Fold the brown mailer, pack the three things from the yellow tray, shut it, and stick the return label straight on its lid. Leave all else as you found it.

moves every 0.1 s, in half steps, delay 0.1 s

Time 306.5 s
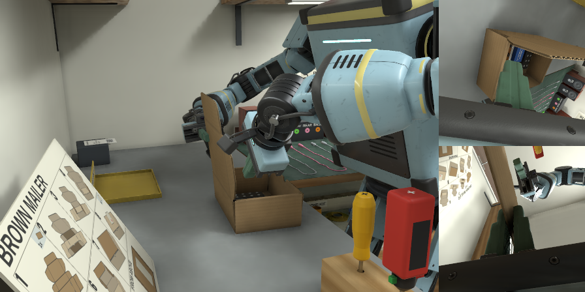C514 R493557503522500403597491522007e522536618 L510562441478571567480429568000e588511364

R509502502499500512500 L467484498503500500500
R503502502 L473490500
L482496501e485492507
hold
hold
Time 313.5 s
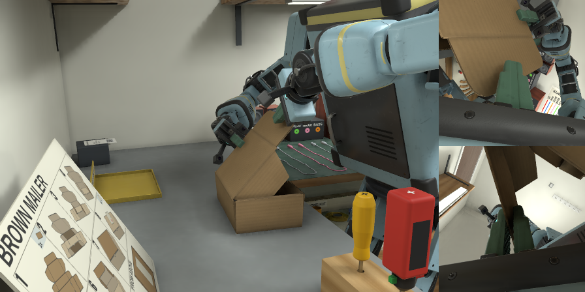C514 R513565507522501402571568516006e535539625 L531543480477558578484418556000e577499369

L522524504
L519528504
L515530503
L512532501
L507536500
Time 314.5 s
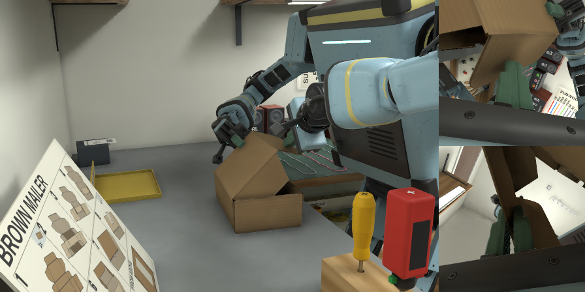C514 R513566508521502402569571516006e535539626 L537559482477557579485418555000e577509369

R506500499496498502500 L482534494
R504500498498498503500 L482528494
R503500500 L486522495
R503500500 L492514497
hold
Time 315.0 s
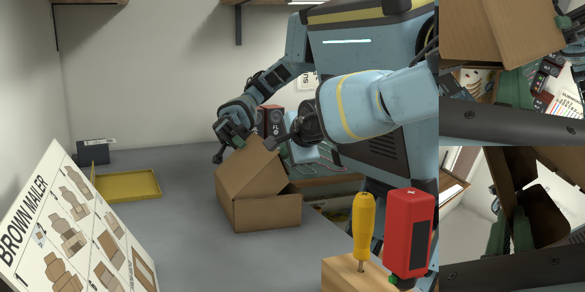C514 R514567508521502402566574516006e536539626 L534565481478557579484418555000e575510370

hold
hold
R503500500496498502500 L497508498
R504502501495498506500 L498514499
R507506500496498509500 L500518500
R510508500496498512500 L503522500
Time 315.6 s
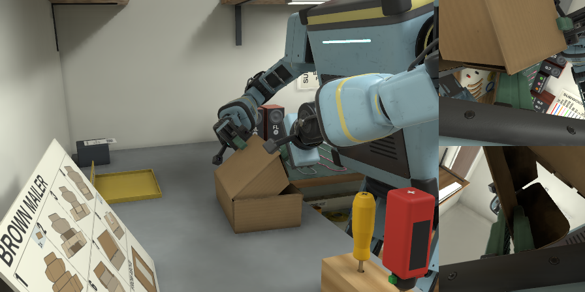C514 R515567508521502402563576515006e536540626 L534567481478557579484418555000e575512370

R512510501495498514500 L503522500
R512510501495498514500 L503522500
R510510500495498514500 L503520500
R510512500495498514500 L503520500
R510514500494498515500 L504518498
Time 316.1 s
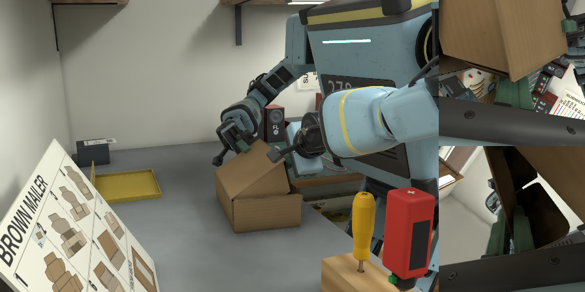C514 R517570508521502402552585513006e538542626 L536572482478557579484418555000e576516370

R512514501494498515500 L506516499
R512514501497498515500 L504514501
R510514503497496515500 L504514501
R509516502495496516500 L504512501
R509516502495498516500 L503512500
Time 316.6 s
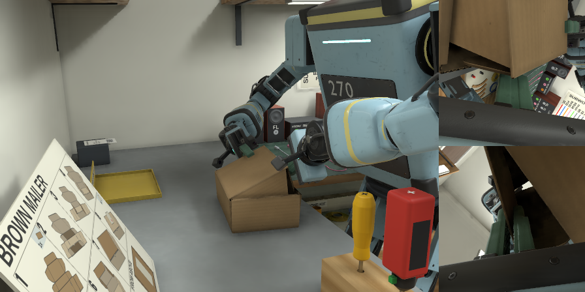C514 R518574509521501402539591509006e541544625 L538576482478558579484418555000e578521370

R507514500496498512500 L501508498
R507510500497496508500 L501506498
R504506501
R503504500500498503500
hold
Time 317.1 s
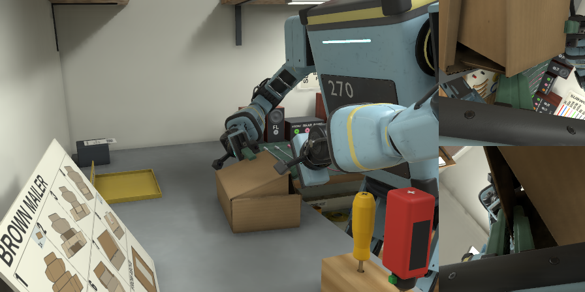C514 R519576509521500402532594507006e543547625 L539578482478558579484418555000e579523370

hold
L502494501500502500500
L505486504500504500500
R502502501 L505474506497502500500
L502466507496500499500e490482503
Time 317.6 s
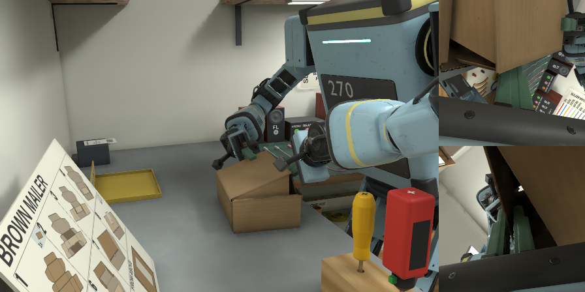C514 R520576509522501402532594508006e543547625 L540576482479558579485418556000e578521370

L496462509492496497500
L490466510488492496500
L482474511482490494500
L474484511476488492500
L471490513473486490500
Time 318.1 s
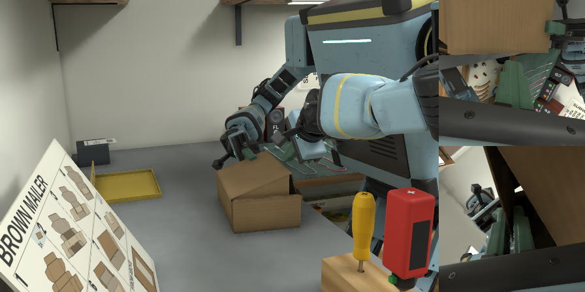C514 R520576509522501402532595508006e543547625 L537567485477568570478426564000e573518373

L469494512473488490500
L473500510479490492500
L477506508482492494500e461478536
L480514507485492494500
L481520509486492495500
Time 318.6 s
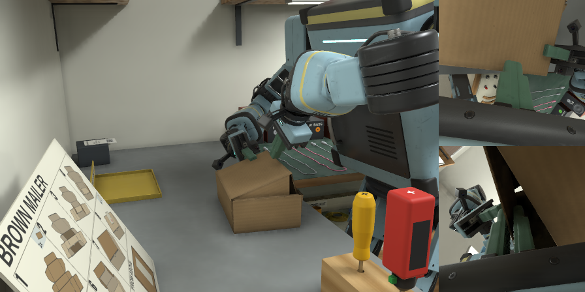C514 R520576509522501402532595508006e543547625 L529567488477583551466444575000e558511384

L486524505491494496500
L490518503492496497500
L494510501
hold
hold
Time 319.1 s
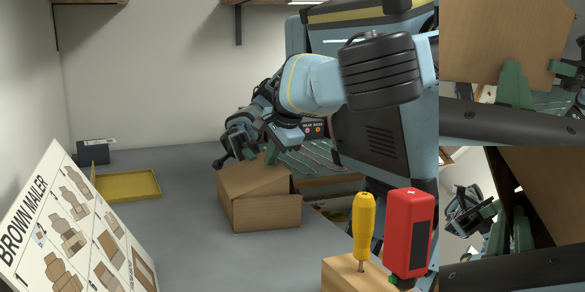C514 R520576509522501402532595508006e543547625 L527571489478587544461450577000e553511390

R500500500499500502510
hold
R500500500500500500500
hold
hold
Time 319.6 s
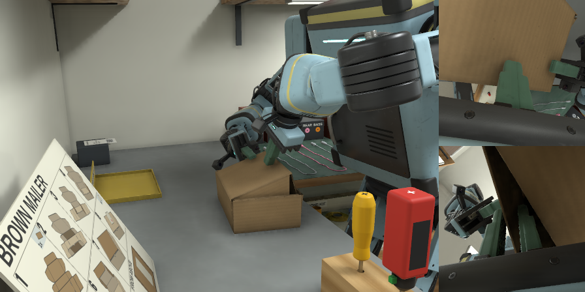C514 R520576509522501402531595508017e543547625 L527571489477587544461450577000e553511390

R499498504
R498498509
R498500513
R497500518
R497498520
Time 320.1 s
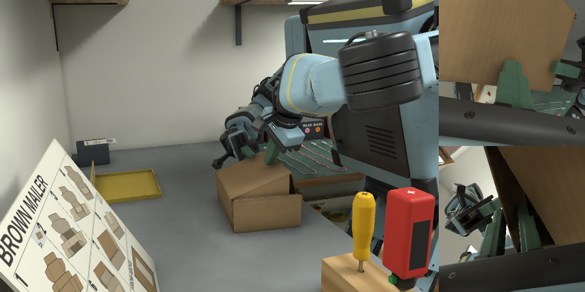C514 R520576511522501402531595508017e543546625 L527571489477587544461450577000e553511390

R496498522
R496500522
R495500521
R496500522
R495498526
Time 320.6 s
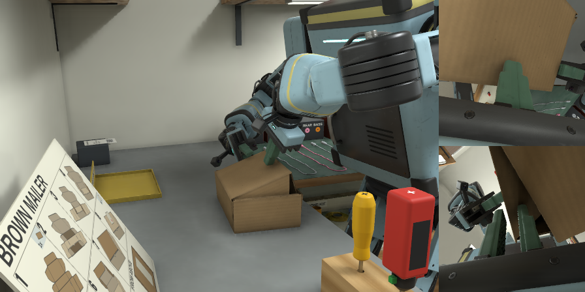C514 R518576517522501402531595508016e544542628 L527571489477587544461450577000e553511390

R495498534
R493498540
R494498535
R494498528
R497498515
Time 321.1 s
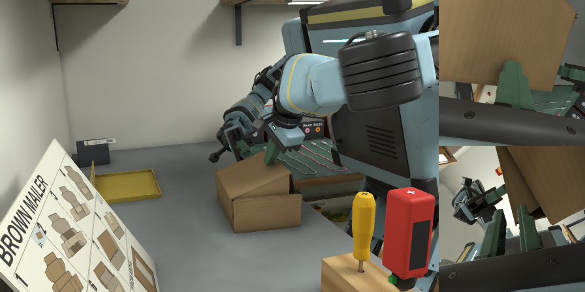C514 R517575526522501402531595508016e545535632 L527571489477587544461450577000e553511390

hold
hold
L502504501
L503508502500498500500
L506514502
L507518500
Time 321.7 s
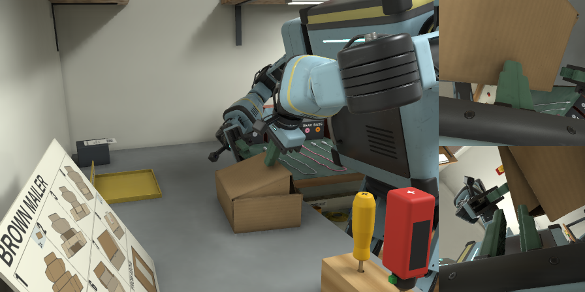C514 R516575527522501402531595508016e545534632 L527572489477587544460450577000e553512390

L507520500e500508500
L506520499
L504518501
L504518501
L503518502
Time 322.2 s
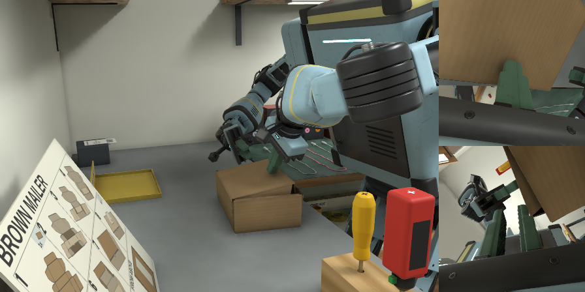C514 R516575527522501402531595508016e545534632 L528577489477587544460450577000e553515390

L503520502
L502520501
L500520500
L500516500
L500510500
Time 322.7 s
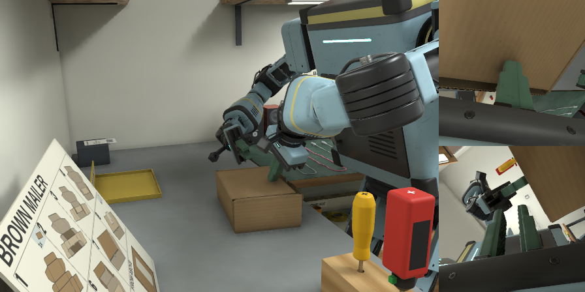C514 R517575527522501402531595508016e545534632 L529582489477587544460450577000e554519390

hold
hold
hold
R484500505502506501500 L500500500
R464500511503514502504 L498498499
R444500518506524505500 L498494499
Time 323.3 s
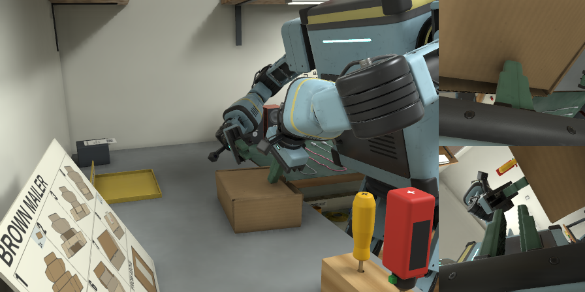C514 R515575528520501402531595508016e545533633 L529583489477587544460450577000e554520391

R431500523507530508500e498472509 L498492499
R423500527508532506500 L501490498
R420500531508532506500 L501490498
R422500535509532504500 L501492498
R424500539509532504500 L500492500
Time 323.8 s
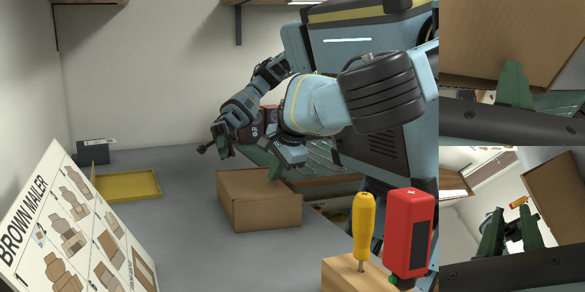C514 R496575534493508401528596506020e545527635 L529581489477587544460450577000e554518390

R425500541509532504500 L500492500
R424500546508532503500
R423502547509534502500 L498498499
R423506550510534503504
R422506555509532502500
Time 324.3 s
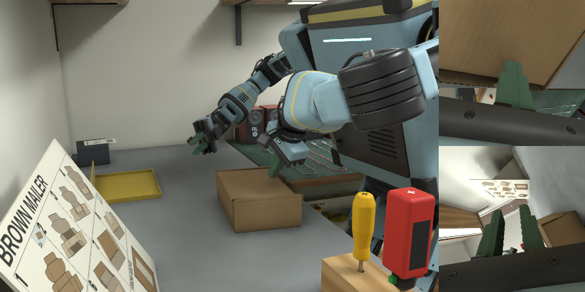C514 R475575546463516408527596506020e547524636 L529579489477587544460450577000e554517390

R423506557509532502500
R426500557506532502500
R428496557502532504500
R429494559501532506500
R429496562504532505500
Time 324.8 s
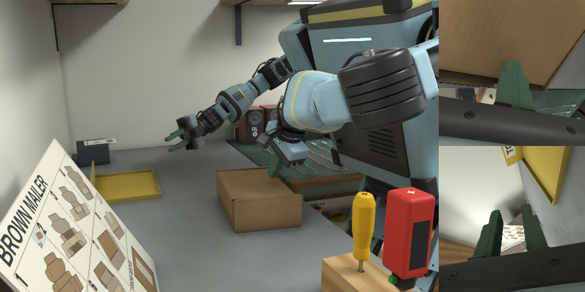C514 R454576562438520424526596504024e549529635 L529579489477587544460450577000e554517390

R431498561504532505500
R433502560504532505500
R437504563504532505500
R440504565504532505500
R443506567504532505500
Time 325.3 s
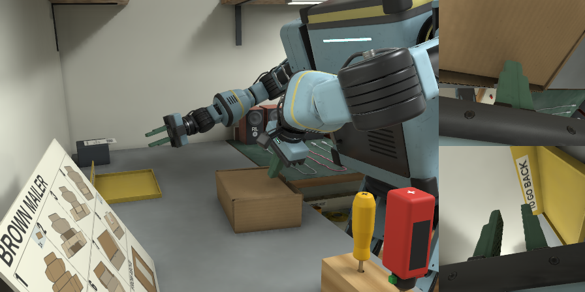C514 R435575579417519447522598500024e549538632 L529579489477587544460450577000e554517390

R445508568505532504505
R447508568503532502500
R450508568505532504500
R452510569505532504497
R453510570505532504500
